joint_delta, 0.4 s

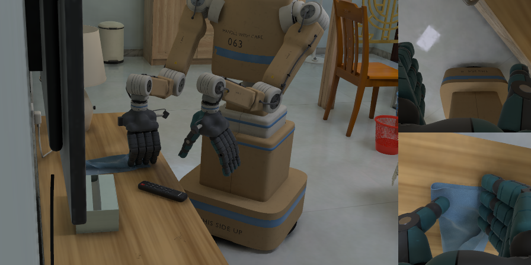R joints 40 7 80 9 -107 -43, 599 -199 488, 0 1 -100, 59 81 1, 53, tips 0 -41 180, 43 38 184, 14 38 184, -14 38 184, -43 38 184. L joints 45 -8 81 -4 -116 106, 576 69 535, -5 0 -100, 0 -100 0, 156, tips 0 97 180, 43 -93 183, 14 -93 183, -14 -93 183, -43 -93 183. Torso joints 239. Camera 2082 771 1268, -84 -41 -36, -46 89 6

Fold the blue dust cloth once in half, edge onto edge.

R516489472493513504557t500469499i500524500m500527500r500527500l500528500 L500500501500500500500
